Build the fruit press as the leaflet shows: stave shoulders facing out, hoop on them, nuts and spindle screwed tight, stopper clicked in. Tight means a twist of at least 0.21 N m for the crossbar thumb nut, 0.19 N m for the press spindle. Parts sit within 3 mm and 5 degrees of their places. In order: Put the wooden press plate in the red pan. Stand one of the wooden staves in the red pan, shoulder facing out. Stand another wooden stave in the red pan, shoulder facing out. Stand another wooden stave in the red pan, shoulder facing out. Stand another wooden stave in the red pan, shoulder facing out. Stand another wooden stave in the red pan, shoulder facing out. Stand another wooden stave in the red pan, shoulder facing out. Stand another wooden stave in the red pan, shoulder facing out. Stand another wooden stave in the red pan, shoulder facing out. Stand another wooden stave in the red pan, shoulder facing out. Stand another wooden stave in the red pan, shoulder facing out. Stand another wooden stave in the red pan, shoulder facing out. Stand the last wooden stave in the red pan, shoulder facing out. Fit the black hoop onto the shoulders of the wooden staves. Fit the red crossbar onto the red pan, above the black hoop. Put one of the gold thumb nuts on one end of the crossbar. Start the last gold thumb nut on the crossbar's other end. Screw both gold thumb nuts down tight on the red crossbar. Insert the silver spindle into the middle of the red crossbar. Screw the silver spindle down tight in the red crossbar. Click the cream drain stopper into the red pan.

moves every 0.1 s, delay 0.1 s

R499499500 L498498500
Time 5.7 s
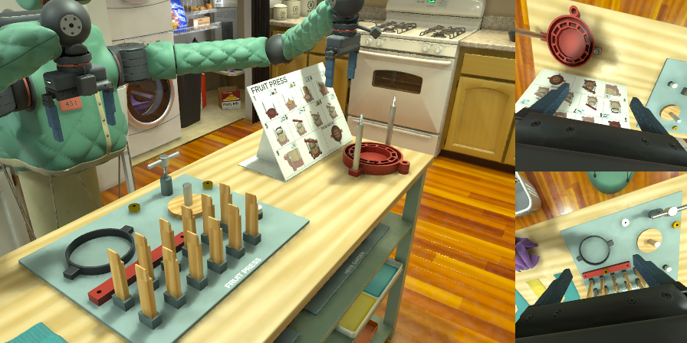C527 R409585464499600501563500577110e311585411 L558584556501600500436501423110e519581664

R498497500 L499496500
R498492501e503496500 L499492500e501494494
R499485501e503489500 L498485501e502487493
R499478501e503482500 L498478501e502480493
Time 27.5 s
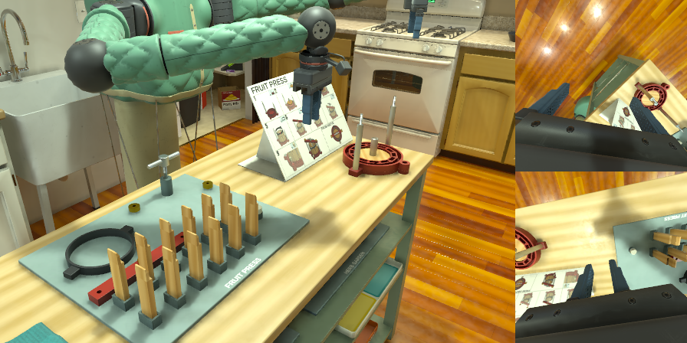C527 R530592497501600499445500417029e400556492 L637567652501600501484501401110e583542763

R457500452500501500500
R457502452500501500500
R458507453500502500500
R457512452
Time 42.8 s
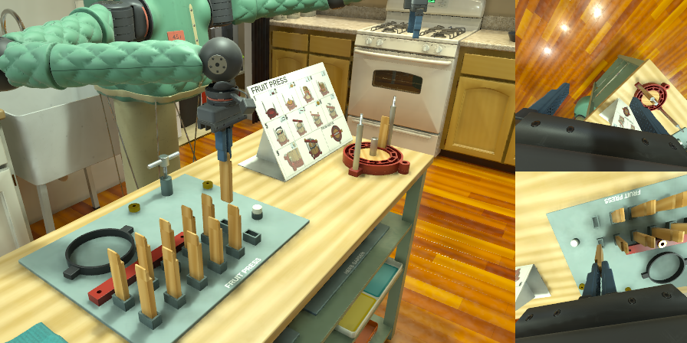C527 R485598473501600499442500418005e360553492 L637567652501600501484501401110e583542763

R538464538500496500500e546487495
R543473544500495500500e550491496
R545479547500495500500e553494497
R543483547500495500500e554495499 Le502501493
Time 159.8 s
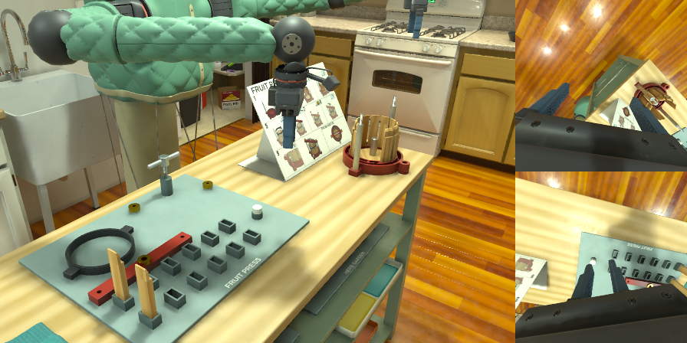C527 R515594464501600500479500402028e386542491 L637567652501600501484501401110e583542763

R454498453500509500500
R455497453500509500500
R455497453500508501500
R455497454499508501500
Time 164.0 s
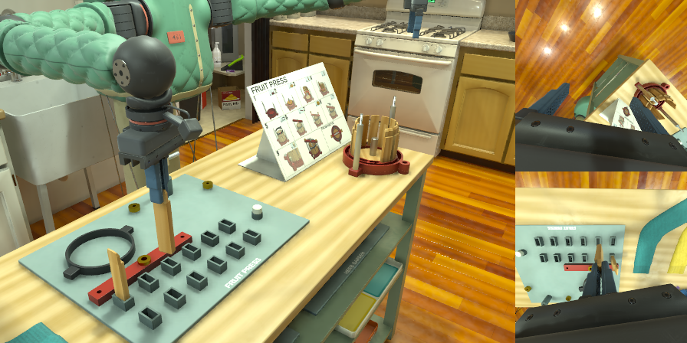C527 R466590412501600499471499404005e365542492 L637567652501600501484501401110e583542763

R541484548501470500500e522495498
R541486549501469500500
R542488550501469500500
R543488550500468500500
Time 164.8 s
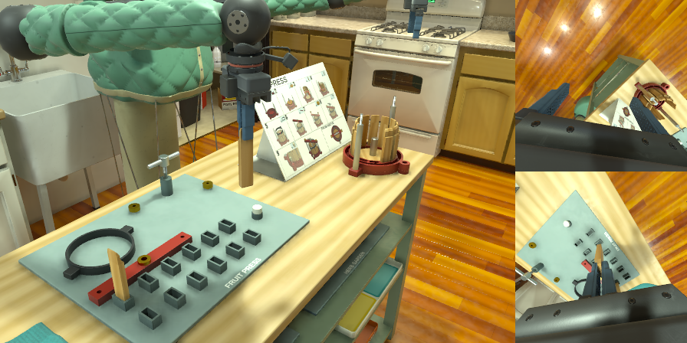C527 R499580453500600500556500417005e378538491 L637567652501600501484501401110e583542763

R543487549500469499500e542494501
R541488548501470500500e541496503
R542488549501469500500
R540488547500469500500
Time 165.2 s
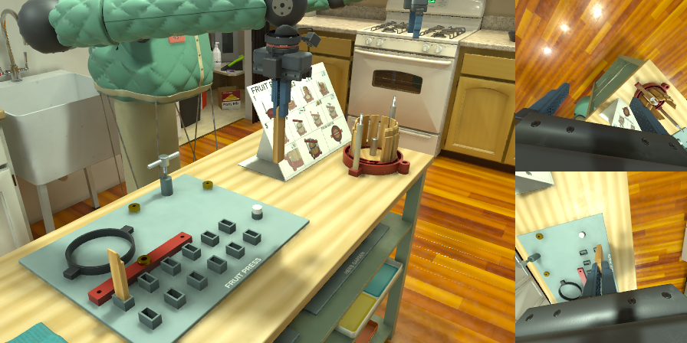C527 R516576473500600501586500450005e391534492 L637568652501600501484501401110e583542763

R542488549500468499500
R540489548500470500500
R541489549500469500500e551496510
R541488548500469500500e550495512
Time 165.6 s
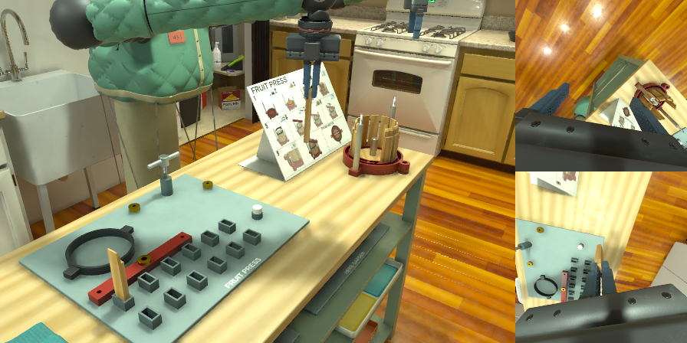C527 R534571493500600500600500493005e408532495 L637567652501600501484501401110e583542763

R540488547501470499500e551495514
R541488548501469500500
R541487547500469500500
R540487547500470499500
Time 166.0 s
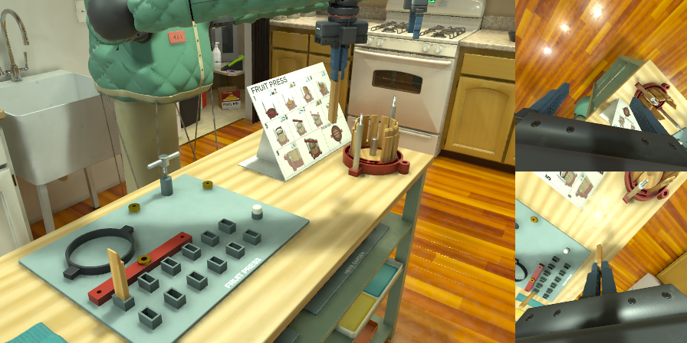C527 R551567513499600501593501537005e426529501 L637568652501600501484501401110e583542763

R539488546500470499500
R539488546500469499500
R539489546500469500500e554497529
R540491548500469500500e554497532
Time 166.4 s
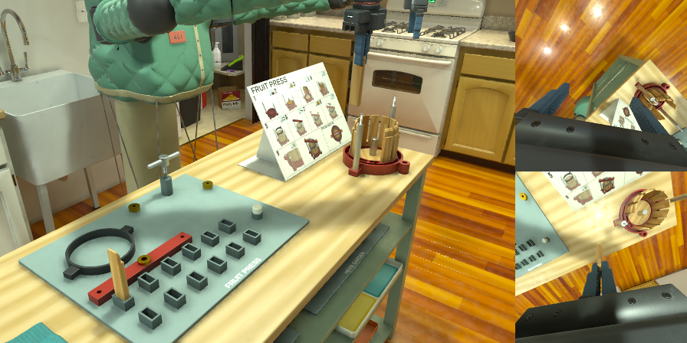C527 R568563532499600501568500574005e445527510 L637568652501600501484501401110e583542763

R541494549500469499500
R542500549500469499500
R537511543500472499500
R529529535500477500500
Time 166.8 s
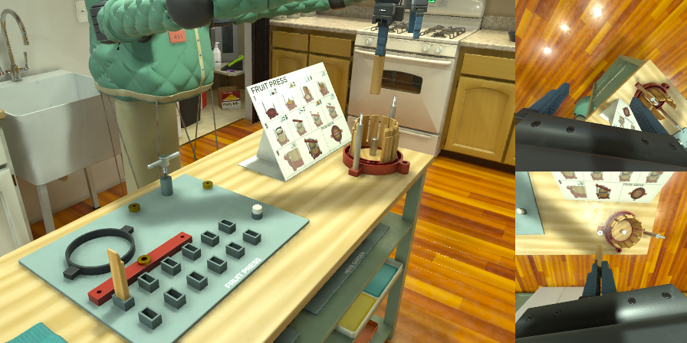C527 R585563551499600500530500595005e463527523 L637568652501600501484501401110e583542763

R517546521500485500500
R507557509500493499500
R500562501
R498563499
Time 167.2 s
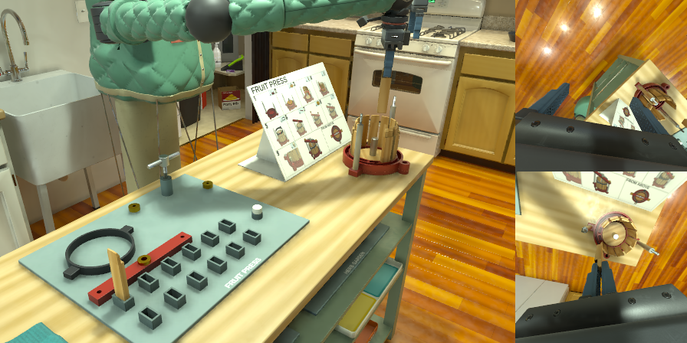C527 R590586556499600500517500599005e468539525 L637568652501600501484501401110e583542763

R498561501
R498558502
R498552501
R498539500
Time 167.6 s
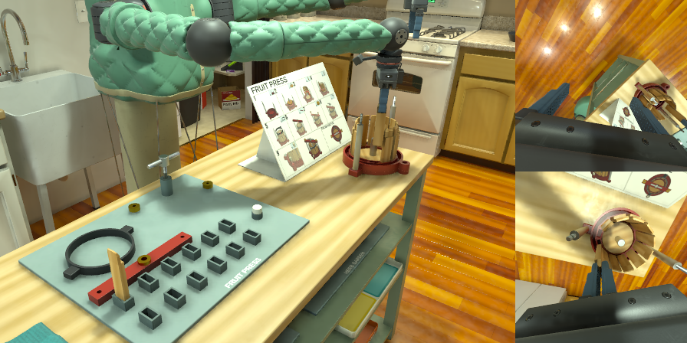C527 R590611557499600500517500599005e468552524 L637568652501600501484501401110e583542763

R498524500
R497510500
hold
hold
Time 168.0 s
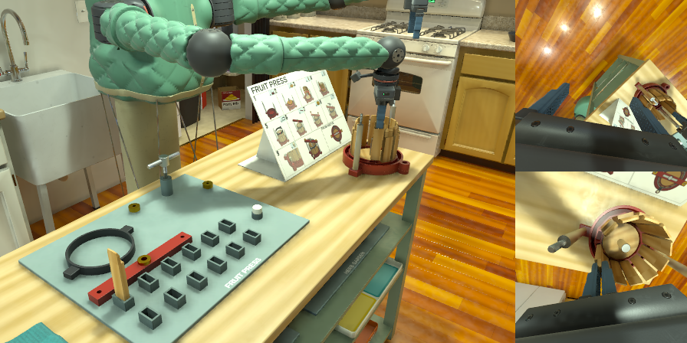C527 R590618557500600500517500599005e468555524 L637567652501600501484501401110e583542763

hold
R499498500
hold
R498498498
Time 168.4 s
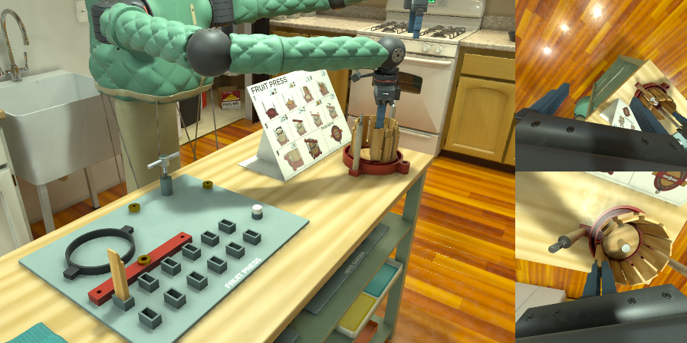C527 R590618557499600500517500599005e468555524 L637568652501600501484501401110e583542763

hold
hold
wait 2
R498499500
hold
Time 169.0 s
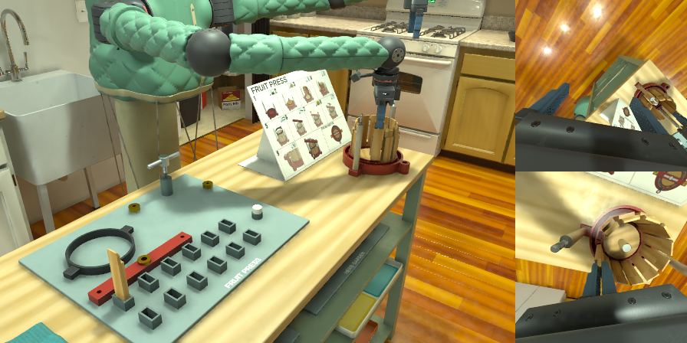C527 R590618556499600500517500599005e468555524 L637568652501600501484501401110e583542763

R498501500499500500500
R498503500
R498504500
R498504500
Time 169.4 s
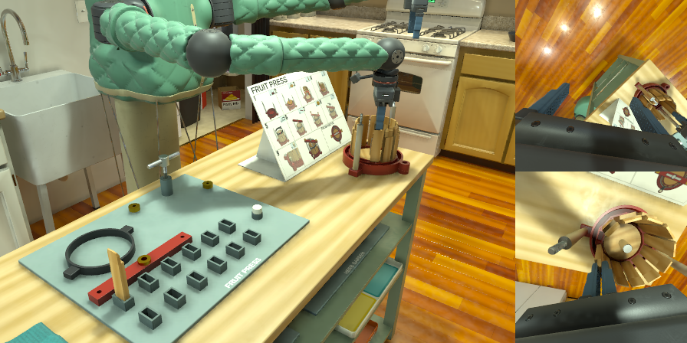C527 R590619556499600499517501599005e468556524 L637568652501600501484501401110e583542763

R498503500
R498503500
R498504500
R498504500
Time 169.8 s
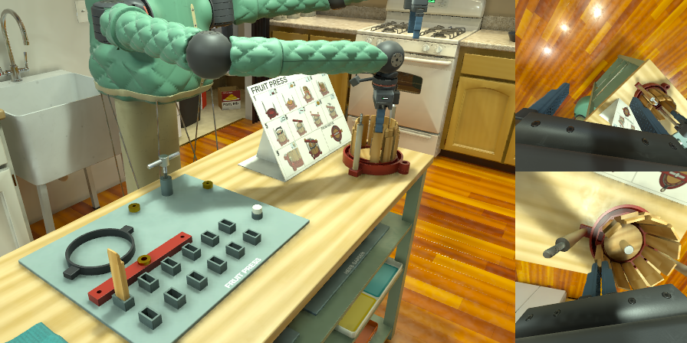C527 R590621556499600499517501599005e468557524 L637568652501600501484501401110e583542763

R498504500
R498504500
R498504500
R499503500
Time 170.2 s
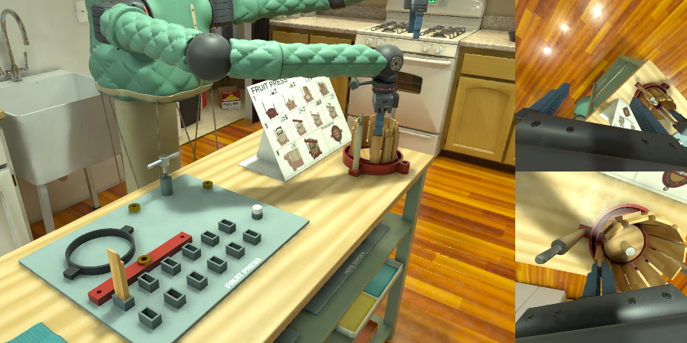C527 R590624556500600499517501599005e468558524 L637568652501600501484501401110e583542763

R499501500
hold
hold
R498499499500500500523
hold
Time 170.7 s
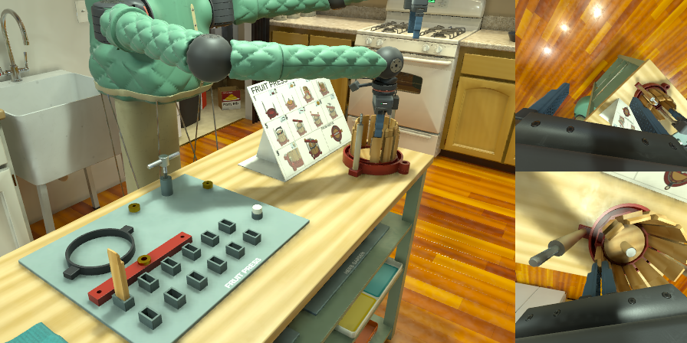C527 R590625556499600499517501599005e468559524 L637568652501600501484501401110e583542763

hold
hold
R498493501
R498481501e507492506
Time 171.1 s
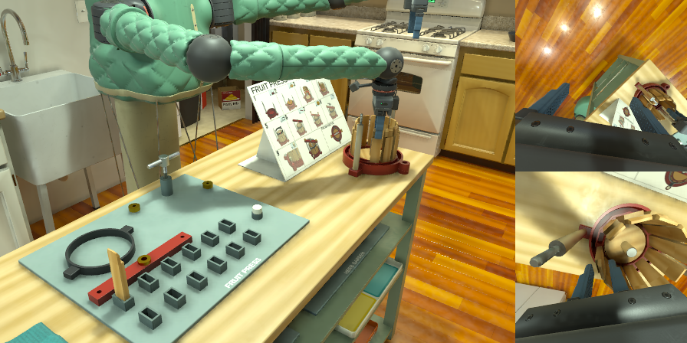C527 R590624556499600499517501599028e468558524 L637568652501600501484501401110e583542763

R497465499
R495449497500502500500
R488442490500507500500
R474452477500516500500
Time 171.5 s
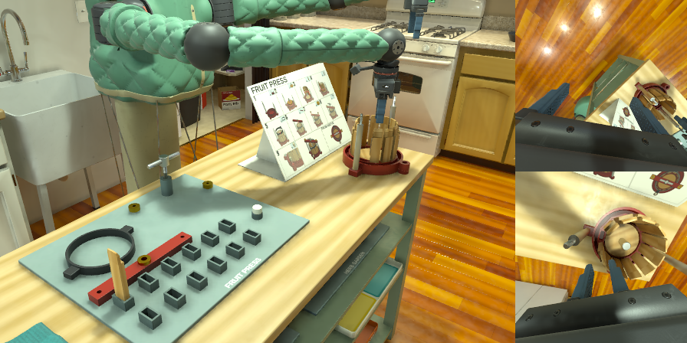C527 R588606555499600499521501598028e465548522 L637568652501600500484501401110e583542763

R462466464501524500500
R455477457501529500500
R452486455500531500500
R450493454500532500500
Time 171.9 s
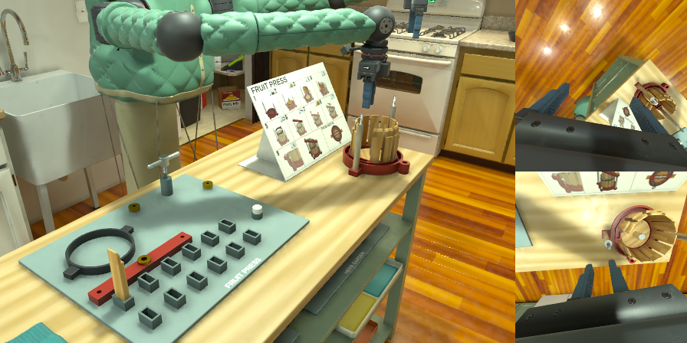C527 R571596539500600500557501582028e448543510 L637567652501600501484501401110e583542763

R450496455500532500500
R450497456500532500500e458502480
R450497455500532501500e459500483
R450497454501532500500e457501484
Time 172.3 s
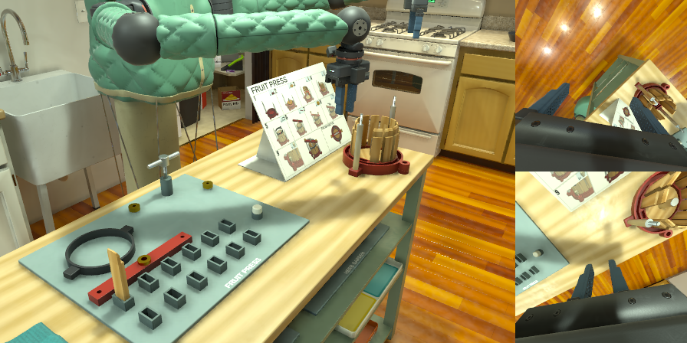C527 R551595521500600500587500549028e427542500 L637567652501600500484501401110e583542763

R450498453501532500500
R450497453500532500500
R451497455500532501500
R451497455500532500500
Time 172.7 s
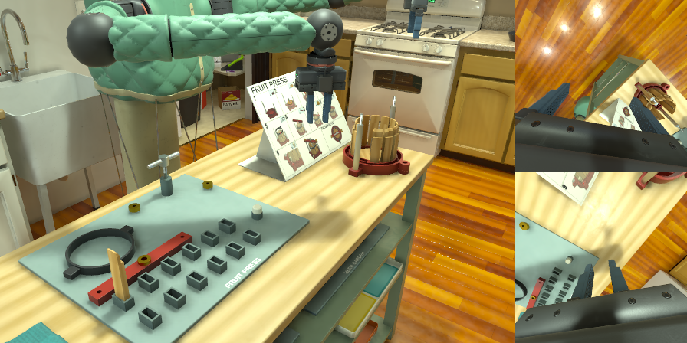C527 R532594502500600500600500504028e405543493 L637567652501600501484501401110e583542763

R451498455500532500500
R450499453500532500500e462501496
R449498453500532500500
R449497453500532500500
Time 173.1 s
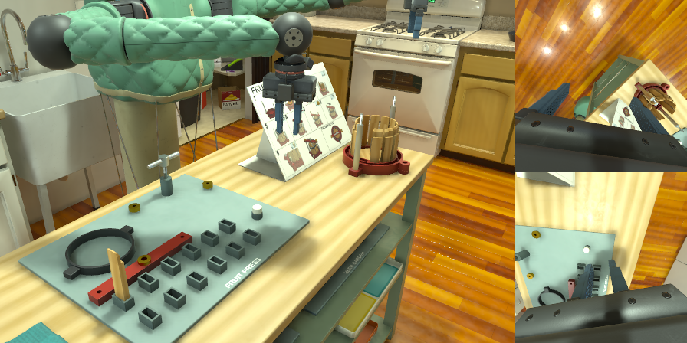C527 R512594483500600500591500459028e385543491 L637568652501600501484501401110e583543763

R450496455500532500500
R451497455500532500500
R450498454500532500500e473501501
R451498454500531500500
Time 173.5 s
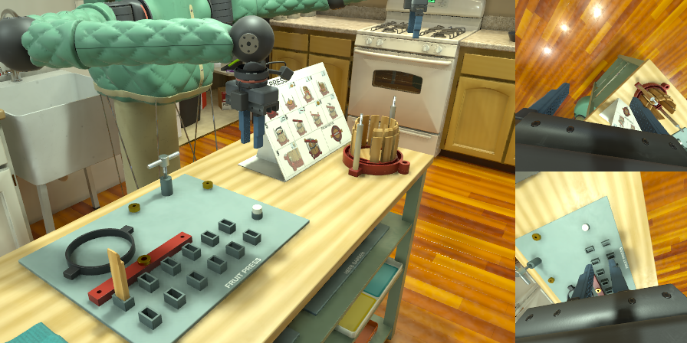C527 R493593463501600501563500422028e368544491 L637567652501600501484501401110e583542763

R451497455500531500500
R449498455500532500500
R449497455499533500500
R451497457499531500500e486500502
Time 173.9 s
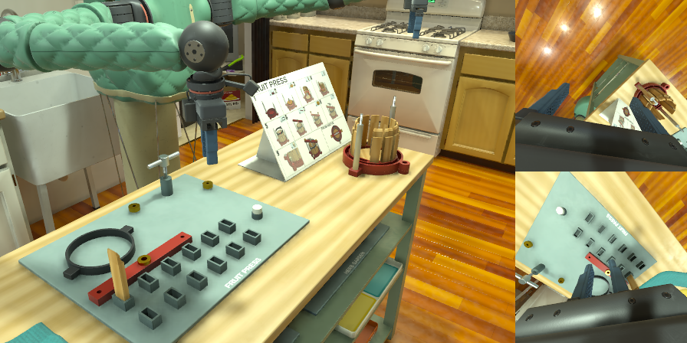C527 R473593443501600501521500402028e355545493 L637567652501600501484501401110e583542763

R451497456500531501500
R452498456500532500500
R451502455499533500500
R452508456499532500500
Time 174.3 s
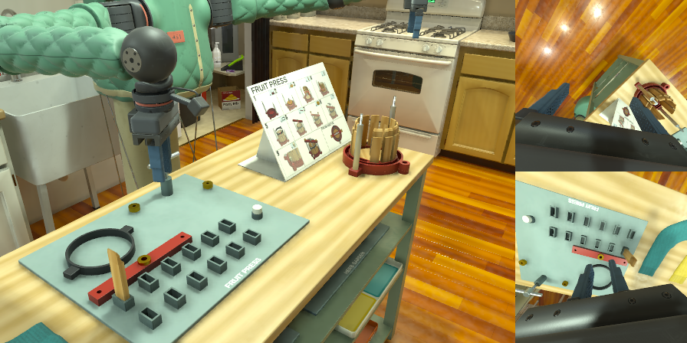C527 R454593424501600500475500403028e346546495 L637567652501600501484501401110e583542763

R456517460500529500500
R462532466500524501500e504508499
R473545476499517501500e507509498
R488553489499509500500
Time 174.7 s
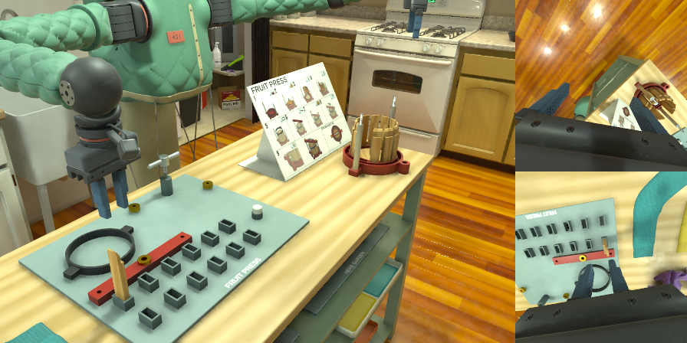C527 R439606408501600500444501417028e344549495 L637567652501600501484501401110e583542763

R497552498499503500500
R501539502
R500524502
R499509502
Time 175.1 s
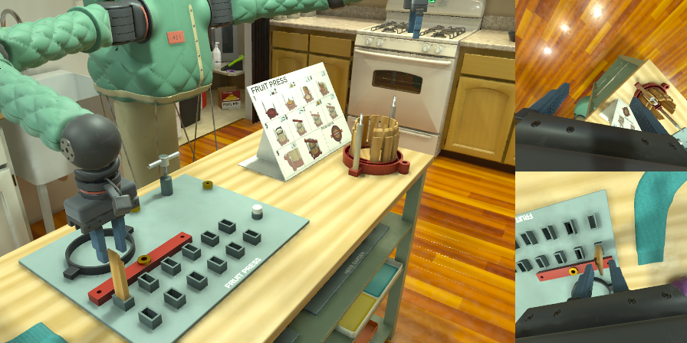C527 R438624407500600500441500419028e344554495 L637567651501600501484501401110e583542763

hold
hold
hold
hold
hold
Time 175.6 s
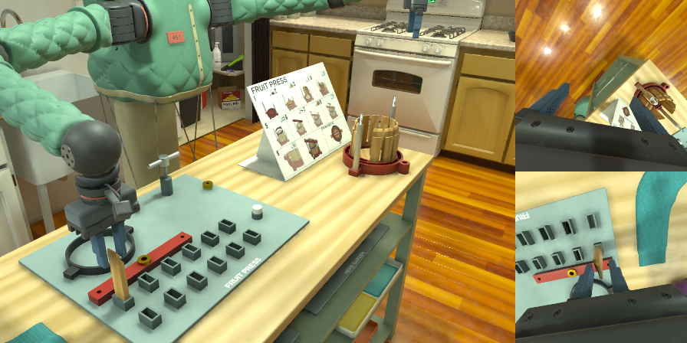C527 R438624407501600499441500419028e344554495 L637567652501600501484501401110e583542763

R501498503
hold
hold
hold
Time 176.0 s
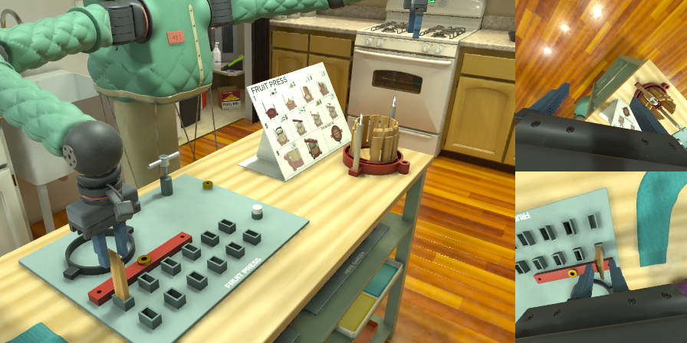C527 R438625408501600499441500419028e344554495 L637567652501600501484501401110e583542763

R500497502500500500472
hold
hold
R500498501
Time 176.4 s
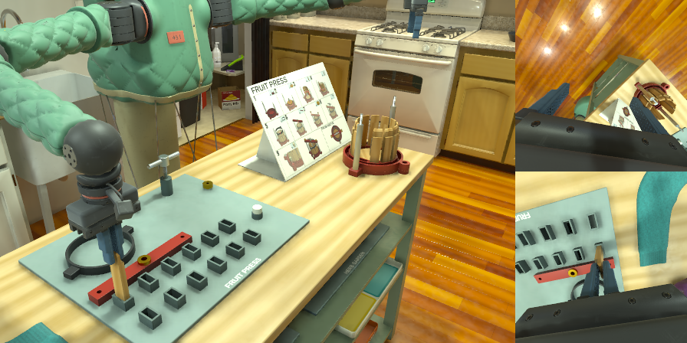C527 R438624408501600500441500419005e344554495 L637567652501600501484501401110e583542763

hold
hold
R500493502
R499482501
R500466501
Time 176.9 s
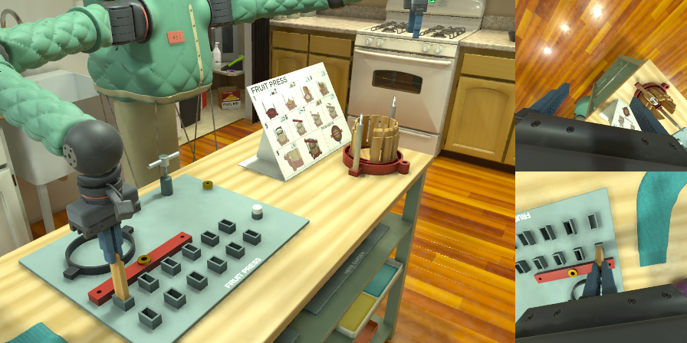C527 R438623408501600500441500419005e344554495 L637567651501600501484501401110e583542763

R500451502
R505442507500497500500
R515445517500491500500e511484498
R527452528500485500500
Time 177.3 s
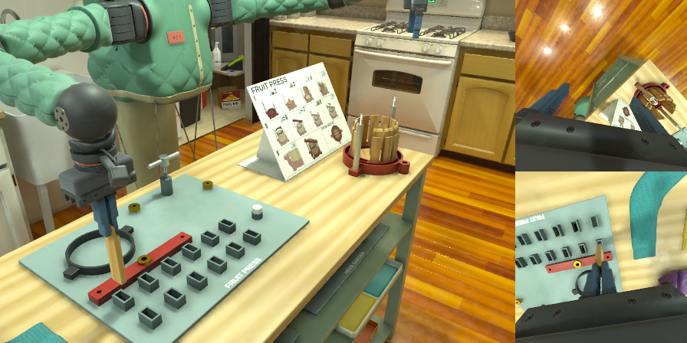C527 R439604409501600500444500417005e343548495 L637567652501600501484501401110e583542763

R535462536500480500500
R539472541500477500500
R542479544500475501500
R543482545500474500500
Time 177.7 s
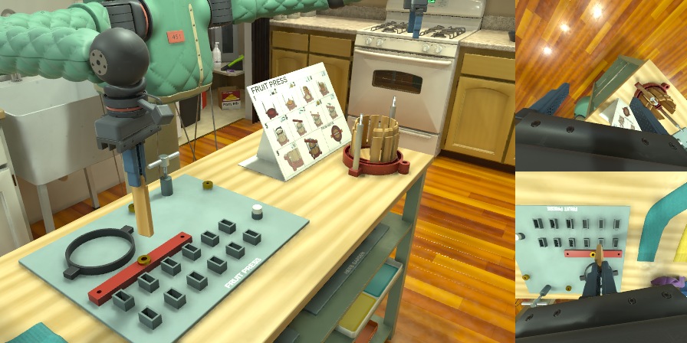C527 R454590425501600499471499404005e347545495 L637567652501600501484501401110e583542763

R544485546501474500500e529492494
R543486547501474500500
R545486548500473500500
R544486547500474500500
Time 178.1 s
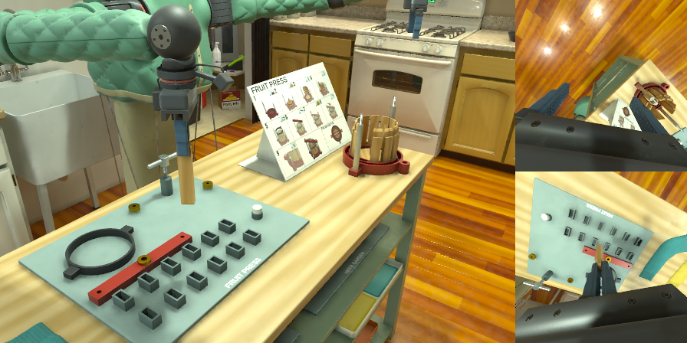C527 R472584444501600500508500400005e355542493 L637567652501600501484501401110e583542763

R545487548501473500500
R544488547501473500500e541494495
R544488547500473500500e542493496
R544487547500473499500e544493497
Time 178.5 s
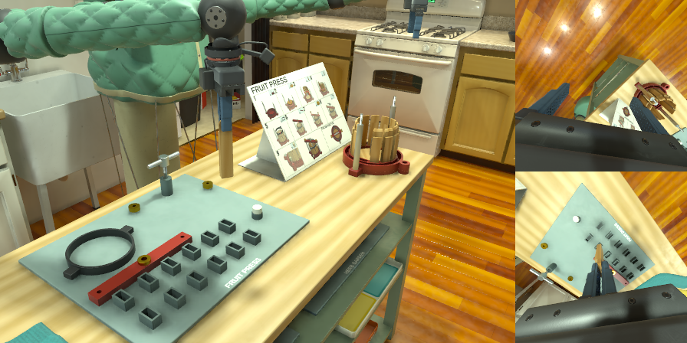C527 R490580463500600500545500411005e368539492 L637567652501600501484501401110e583542763

R543488547500474499500e546495498
R544487546501474500500e547493500
R544487546501474500500
R544488546500473500500
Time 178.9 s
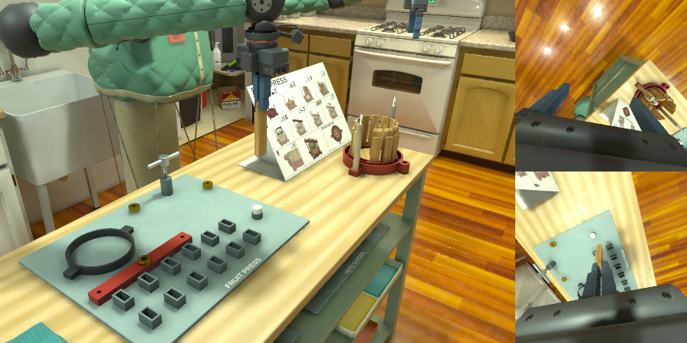C527 R508575483500600501575500434005e384536492 L637567652501600501484501401110e583542763

R544488546500473500500
R542488544500474500500
R542488545500474499500e551496508
R542488546500474499500e554493511
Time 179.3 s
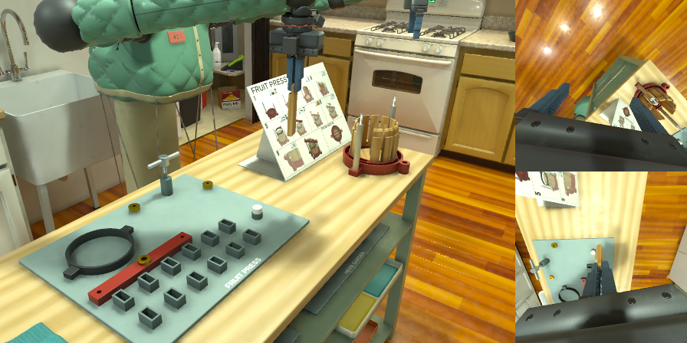C527 R526571502500600500594500467005e402533494 L637568652501600501484501401110e583542763

R542488546500473500500
R542488545500473500500
R543488546501473500500
R542488545501475500500
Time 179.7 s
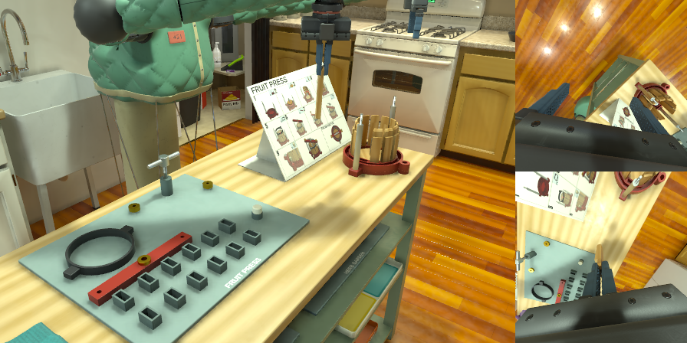C527 R543566521499600500600501505005e422530500 L637568652501600501484501401110e583542763

R543488546500474499500e558494524
R542489545500474499500
R542490547500473499500
R542494546500473499500
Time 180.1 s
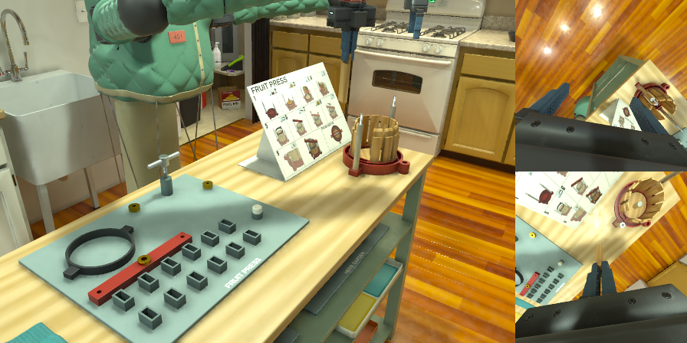C527 R561562539499600501591501542005e443527510 L637568652501600501484501401110e583542763

R543501545500473499500
R540513540500476500500
R531530532500481500500
R518545520500488499500
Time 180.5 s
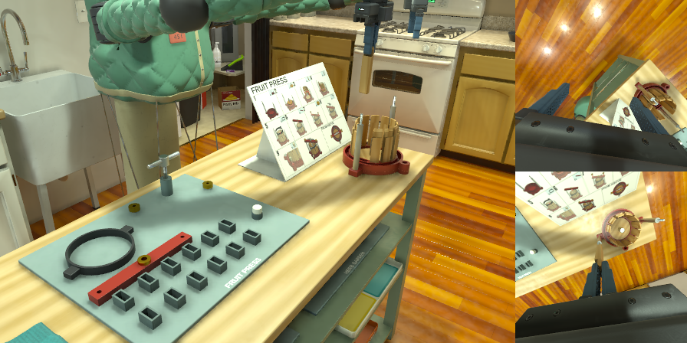C527 R579565557498600501570501572005e461530521 L637568652501600501484501401110e583542763

R506556509500494499500
R500561502
R498561499e507532502
R498561500
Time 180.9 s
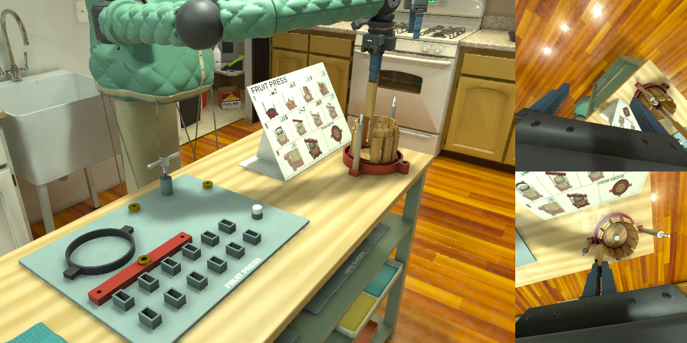C527 R582589560499600500564500577005e463543520 L637567652501600501484501401110e583542763

R498559500
R499552500
R499537500
R498524500
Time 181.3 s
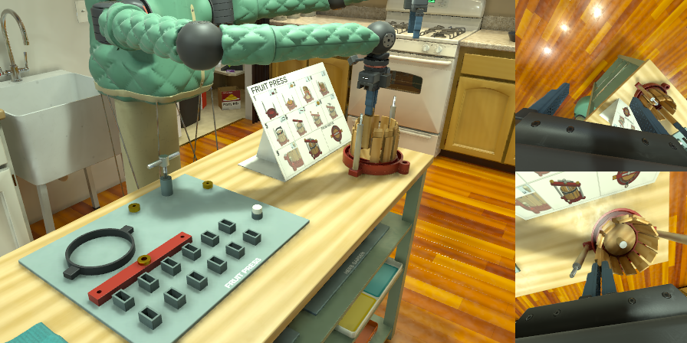C527 R583613561499600500564500577005e463553520 L637568652501600501484501401110e583542763

R498510500
hold
hold
hold
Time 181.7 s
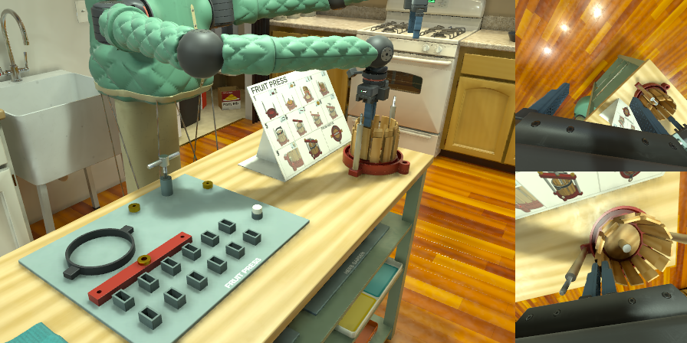C527 R582617561499600500564500577005e463555520 L637567652501600501484501401110e583542763

hold
hold
R497498499
R496498499
hold
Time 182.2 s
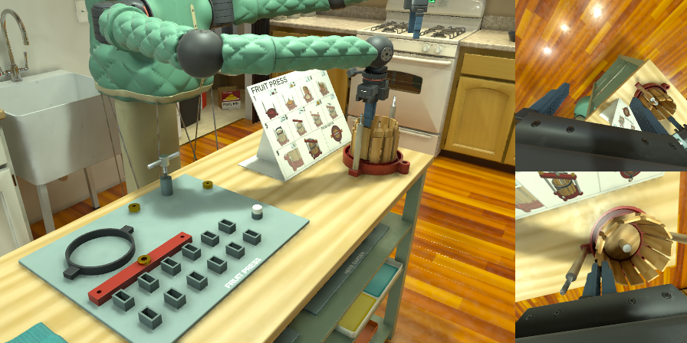C527 R582617560499600500564500577005e463555520 L637568652501600501484501401110e583542763

hold
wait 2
R500499499
R500500499
R499501500
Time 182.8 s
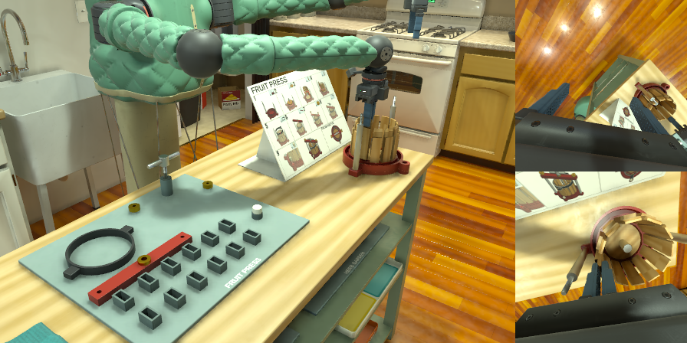C527 R582617560499600500564500577005e463555520 L637568652501600501484501401110e583542763

R499503501
R499504500
R498504500
R498504500
